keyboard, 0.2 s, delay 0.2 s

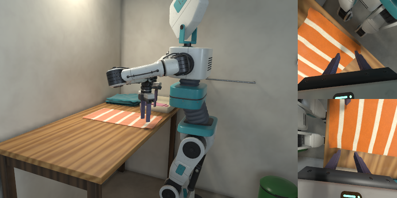R 26 408 1557, -3 100 -8, -93 0 37, 54. L -6 437 1328, 0 100 0, 47 0 -88, 60. Base. Camera 1290, 1 23 97, 100 -4 0

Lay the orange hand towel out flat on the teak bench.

L> d1 f14 w1 e1
